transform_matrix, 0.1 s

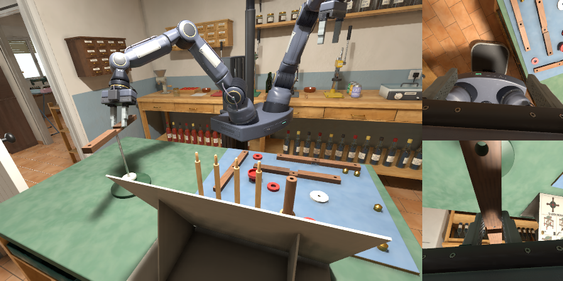R 34 -755 247, 37 -33 -87, 66 75 0, 27. L 377 -8 469, 0 0 -100, 0 -100 0, 110. Base. Camera 766 -880 459, -74 53 -42, 61 79 -7
right matrix: -0.655 0.657 0.373 0.034 0.570 0.754 -0.326 -0.755 -0.495 -0.001 -0.869 0.247; gripper: 0.027
left matrix: 1.000 0.000 -0.002 0.377 0.000 -1.000 0.002 -0.008 -0.002 -0.002 -1.000 0.469; gripper: 0.110
base: 0.000 0.000 0.000

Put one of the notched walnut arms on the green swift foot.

right matrix: -0.656 0.657 0.372 0.033 0.571 0.754 -0.325 -0.755 -0.494 -0.001 -0.869 0.241; gripper: 0.000
left matrix: 1.000 0.000 -0.002 0.377 0.000 -1.000 0.001 -0.008 -0.002 -0.001 -1.000 0.469
